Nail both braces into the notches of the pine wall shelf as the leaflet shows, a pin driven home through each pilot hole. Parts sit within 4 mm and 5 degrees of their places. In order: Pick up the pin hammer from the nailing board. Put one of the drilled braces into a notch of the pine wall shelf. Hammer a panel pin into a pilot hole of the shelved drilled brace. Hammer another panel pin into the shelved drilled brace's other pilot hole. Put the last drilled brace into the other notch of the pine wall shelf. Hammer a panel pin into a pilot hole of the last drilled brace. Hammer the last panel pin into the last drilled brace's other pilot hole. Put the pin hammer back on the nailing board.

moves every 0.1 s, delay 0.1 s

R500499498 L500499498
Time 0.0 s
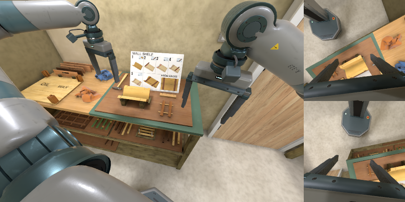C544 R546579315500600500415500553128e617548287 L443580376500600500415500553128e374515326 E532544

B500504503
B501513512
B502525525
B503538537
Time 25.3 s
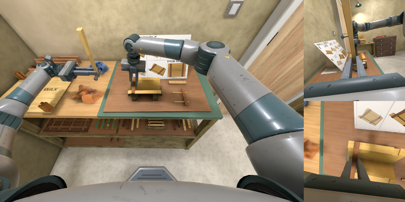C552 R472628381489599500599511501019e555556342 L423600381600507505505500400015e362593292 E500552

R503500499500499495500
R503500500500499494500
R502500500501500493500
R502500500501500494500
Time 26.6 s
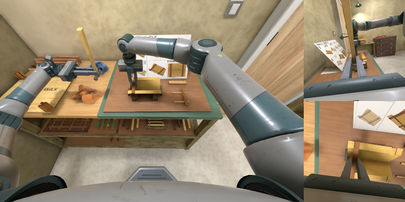C552 R472629381500600500600500501019e548554341 L424600381600507505505500400015e362593292 E500552

hold
R501498498 L501498498
hold
hold
hold
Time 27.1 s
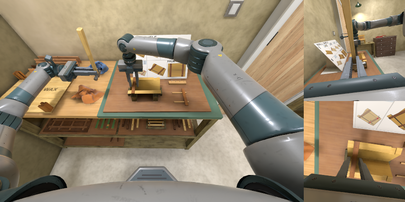C552 R472628381500600500600500501034e548554341 L423600381600507505505500400015e362593292 E500552

R501497498
R501489499
R503479499500500500503
R515469502502500500500
R530465505505500500494
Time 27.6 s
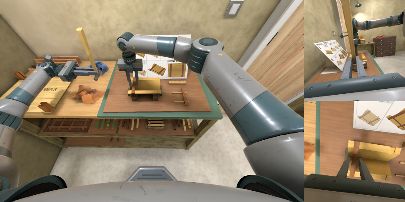C552 R472626381500600500600500501037e548552341 L423600381600507505505500400015e362593292 E500552

R548476508508500500500
R560491510510500500500
R567504511511500500500
R569506512511500500495
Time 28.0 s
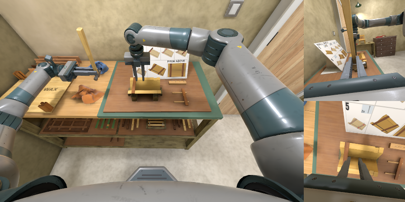C552 R485618384500600508600500501031e563546342 L423600381600507505505500400015e362593292 E500552

R568506511511500500500
R568506510511500501500e564500487
R569506510511500500500
R570507510512500500496 L503498498
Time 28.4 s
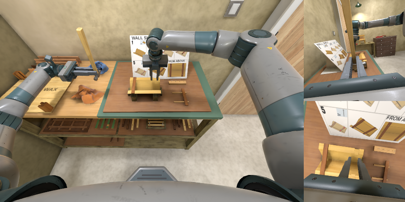C552 R508620388500598522600500501026e586546339 L423600381600507505505500400015e361593292 E500552

R569506510512500500500 L511499496500500499500
R569508509512500500500 L522501492e500505496
R569507509511500500500 L538502487500500497500e500510492
R569508509511500500496 L551503482500500496500
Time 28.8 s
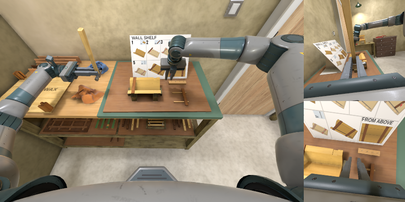C552 R531622392499594535600500501022e608547331 L426600380600507505505500400015e361594291 E500552

R565511510511500500500 L560504479500500496500
R559515511510500501500e541514471 L562505480500500496500
R542522513507500500500e525516481 L558509484501500496500
R526528514504500500500e508516493 L551514489
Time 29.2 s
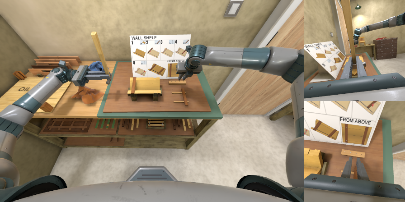C552 R553626396499588547600500501018e626551321 L444602375600503505505500400015e361599287 E500552

R510530513 L540516495
R503526512 L530515498
R500516507 L518509499
hold
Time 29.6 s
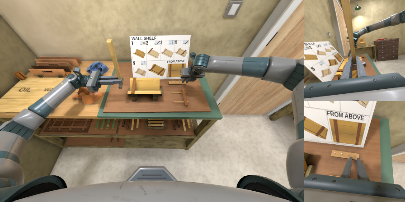C552 R560637401499587550600500501018e628557319 L459608372600500505505500400015e365606287 E500552

L503499498
hold
hold
hold
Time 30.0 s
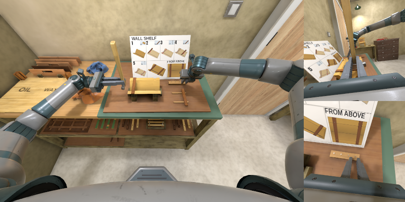C552 R560639402499587550600500501018e627558319 L461610372600500505505500400015e366606288 E500552

hold
hold
L500498499
R500499499
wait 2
R501500503502500500496 L500499499
R502501506504500500500
R503503507504500500496
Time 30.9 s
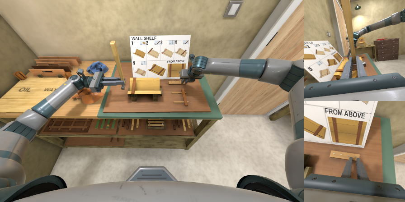C552 R559639402499586550600500501014e627559319 L461610372600500505505500400015e366606288 E500552

R502504505503500500500
R502504502502500500500
hold
hold
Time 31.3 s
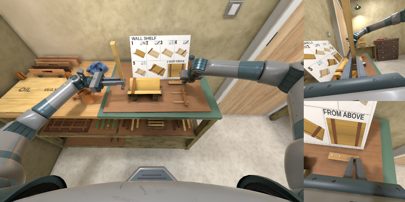C552 R560641404499585553600500501010e627560319 L461610372600500505505500400015e366606288 E500552

hold
hold
R500499499500500500497
hold
R500498499500500500497
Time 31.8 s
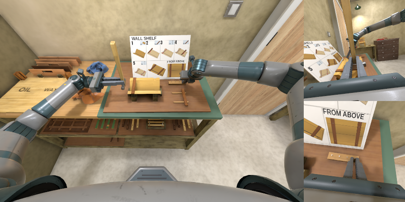C552 R560641404499584554600500501003e627561319 L461610372600500505505500400015e366607288 E500552

hold
hold
hold
hold
R500499499500500500504
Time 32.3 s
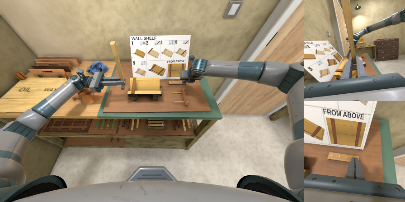C552 R560641404499584554600500501002e627561319 L461610372600500505505500400015e366607288 E500552

R500498499
R501494499
R501491499
R501489499
R501491498
hold
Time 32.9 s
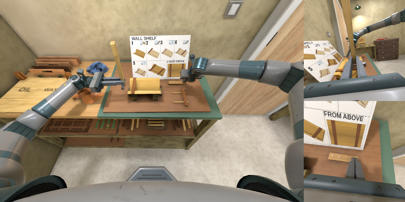C552 R560639404499584554600500501002e627560319 L461610372600500505505500400015e366606288 E500552

hold
hold
R500491492
R497484485
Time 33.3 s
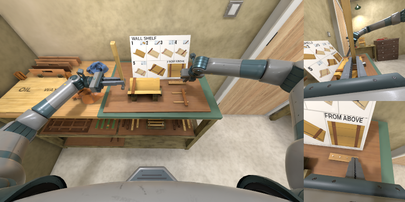C552 R560637404499584554600500501002e628559319 L461610372600500505505500400015e366607288 E500552

R483483477e499491502
R465489473498500500500e484495513
R449501474497500500500e470499523
R443509478496500500500
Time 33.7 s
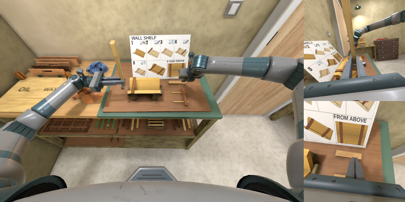C552 R553632397499585553600500501002e627556319 L461609372600500505505500400015e366606288 E500552

R456519485497500500500
R473522491
R490518496
hold
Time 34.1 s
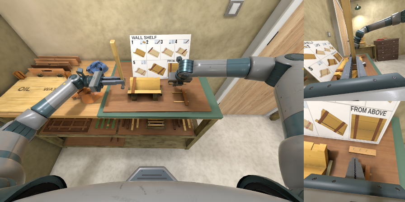C552 R540638392500586550600500501002e617558326 L461609372600500505505500400015e367606288 E500552

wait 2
R501499499
hold
L501498499
hold
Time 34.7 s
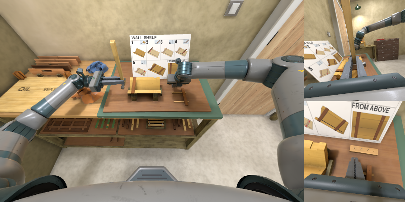C552 R539639392499586550600500501002e616560327 L461609372600500505505500400015e366606288 E500552

R500502500499500500500
R499506501
R499508501
R500507500
R500506499
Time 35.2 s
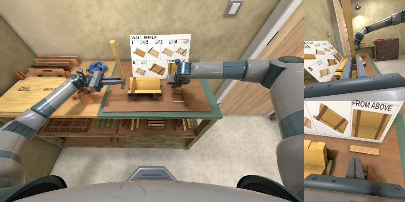C552 R539641393499587550600500501002e615561327 L461609372600500505505500400015e366606288 E500552

R500507499
R501509498
R501511498
R502512498
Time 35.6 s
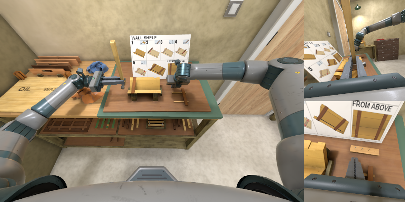C552 R539642394499586551600500501002e615562327 L461609372600500505505500400015e366606288 E500552

R501513498
R501513498
R501514497
hold
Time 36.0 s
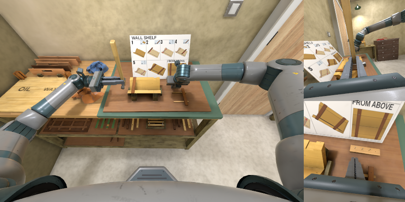C552 R539644394499586551600500501001e615563327 L461609372600500505505500400015e366606288 E500552

hold
hold
R500507496496500500504
R499507496494500500490
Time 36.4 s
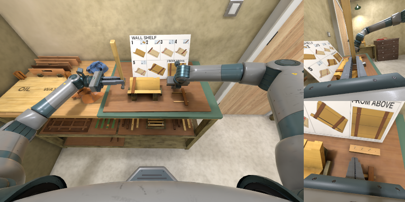C552 R539644394500586551600500501001e615564327 L461608372600500505505500400015e366606288 E500552

R499507496491500500500
R499507497488499500500e490495506
R499507497486499500500e487493508
R499507497486499500500e488494507
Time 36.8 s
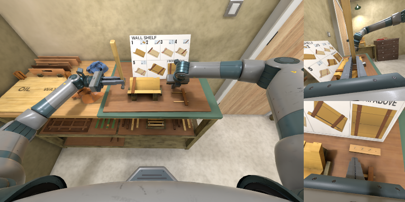C552 R539645394500590543600499501001e613563328 L461609372600500505505500400015e366606288 E500552

R500506497488500500500e488496507
R499506496490500500500
R499507496493500500500
R499509496
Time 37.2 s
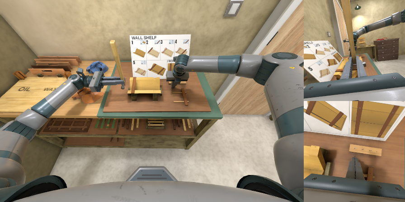C552 R539645394501595532600499501001e610559330 L461609372600500505505500400015e366606288 E500552

hold
hold
hold
R500501495
R500491495
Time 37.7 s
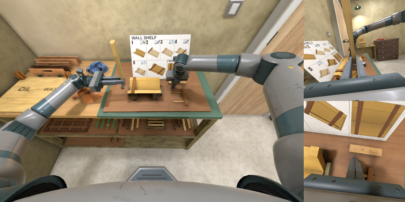C552 R539645395501595531600499501001e609559331 L461608372600500505505500400015e366606288 E500552

R501474495
R501454497499500501500
R499440498
R494435498
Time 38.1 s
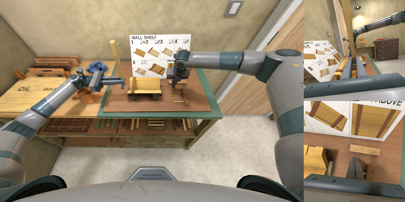C552 R539638393500596529600499501001e611556330 L461608372600500505505500400015e366606288 E500552

R482438493501500500500e491465504
R469445485503500500500
R456458477504500500500
R447469472505500500500
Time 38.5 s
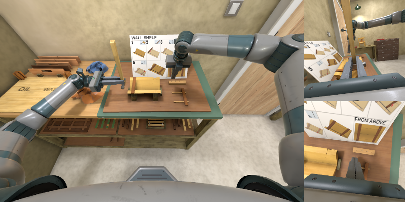C552 R534618391500595531600500501001e609544331 L461609372600500505505500400015e366606288 E500552

R442477469506500500500
R440479469506500500500
R440478470506500500500e453483514
R441478471506500500500
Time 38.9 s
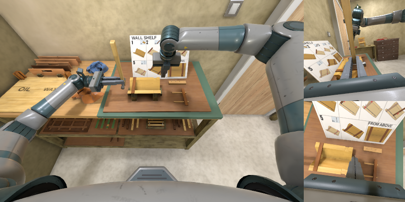C552 R515608382500593537600500501001e598539335 L461609372600500505505500400015e366606288 E500552

R441478471506500500500
R441479471506500500500
R440480471506500501500
R440481473506500501500
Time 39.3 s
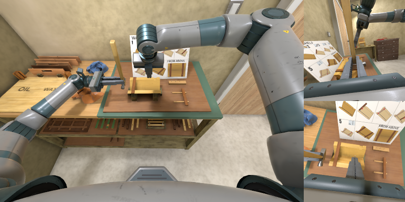C552 R495601372500590543600499501001e579533339 L461609372600500505505500400015e367606288 E500552

R438481476505501501500
R436481480503503500500e429487497
R435482486502505500500
R434482491501506500500
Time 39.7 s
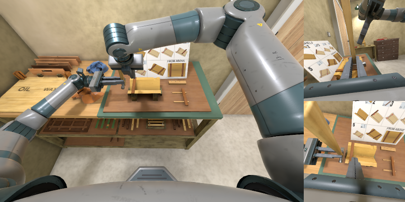C552 R474595364500587549600500499001e558528340 L461609372600500505505500400015e367606288 E500552

R435483493501507500500
R438483494501507501500
R449486495501506501500
R462489496501504501500
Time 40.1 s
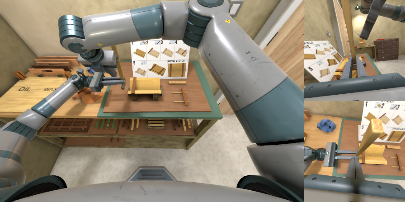C552 R451590362505587549600499491001e533526335 L461609372600500505505500400015e367606288 E500552

R479494498
R491496499
hold
hold
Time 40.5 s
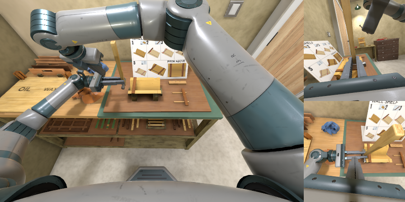C552 R441587361507587549599500488001e522525332 L462609372600500505505500400015e367606288 E500552

hold
hold
R509501499501495500500
R520504499501489500500
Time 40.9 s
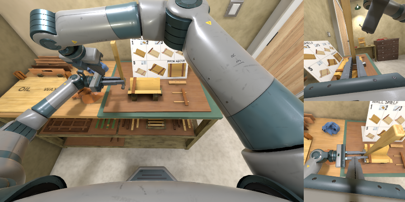C552 R441587361506587549599500488001e522525331 L461609372600500505505500400015e367606288 E500552

R536509500502480500500
R549513499502472501500
R557516497502467501500
R559517496503465501500
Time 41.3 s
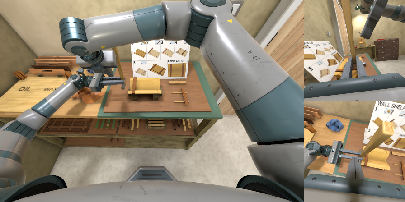C552 R453591362493585552599500512001e537526337 L462609372600500505505500400015e367606288 E500552

R553518496504465502500
R544518498505465504500
R529518502506466508500e585532496
R516518506508468512500e577538492
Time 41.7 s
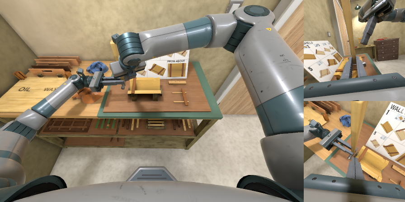C552 R469597361470582548586501551001e570532340 L461609372600500505505500400015e367606288 E500552

R507518509509469515500
R503518509509469516500 L502498499
R503518508509469517500 L506497496500501500500
R504518508508470516500e546530483 L511497494
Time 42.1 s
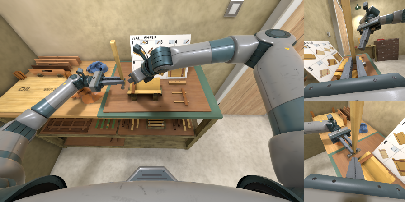C552 R471603364441570539560507580001e594545337 L461609372600500505505500400015e366606288 E500552

R504513506507476514500e531515487 L513496493500502500500
R503508504506482511500e517501493 L511497495e504501505
R501505502504487508500 L509498496
R501505501503489506500 L507497496500501500500
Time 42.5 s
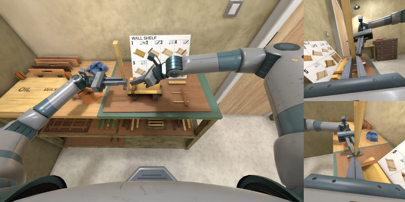C552 R472608366422557525535507594001e606553332 L465609371600501503503500400015e367606288 E500552

R501505500503490506500e496480501 L507497496e503501503
R502505501503490505500e496484501 L507497496
R503505502503492505500e498498501 L507498496e503501503
R502503502503492505500e503515499 L507498496500501500500e503501503
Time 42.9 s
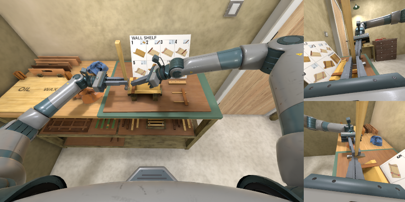C552 R473610367416551516523506597001e607548332 L467608370600501503503500400015e367606289 E500552

R500503499503492505500e507536496 L506498496e503501504
R500503499503491505500 L506497497e503501504
R502503499503491504500 L506498497e503501503
R503504500503492504500 L506498497e503501503
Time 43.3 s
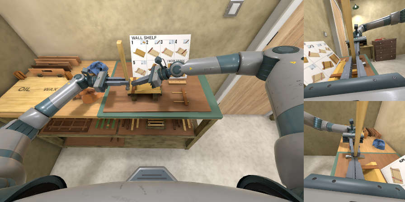C552 R473612368412546510513504599001e608555331 L469608369600501502502500400015e368606289 E500552

R503504499503492505500e502546491 L505498496500501500500e503501503
R500513499502492505500 L503498497e503501502
R498521500502492505500 Le503501502
R496526500
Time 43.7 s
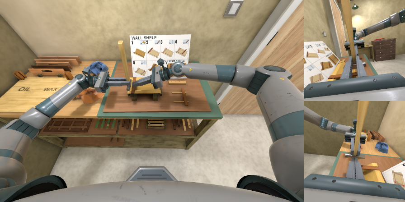C552 R473615368409542502503501600001e610571328 L470608368600501501501500400015e368606290 E500552

R496524499501497502500
R497515499
R498507498
R500501499
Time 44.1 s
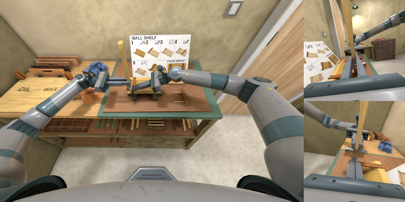C552 R472622368408539499499500600001e607583326 L470608368600501501501500400015e368607290 E500552

hold
hold
R501500499 L503499499
R502501499 L506500499
R502503499 L508500499500499500500
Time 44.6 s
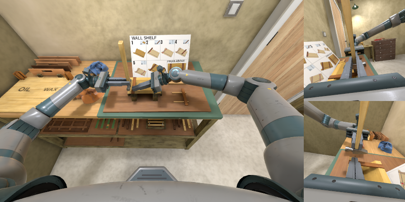C552 R472623368408539499499500600001e607583326 L470608368600501501501500400015e368607290 E500552

R503502499501500500500 L508500499
L506500499
hold
R502503499 L502502499
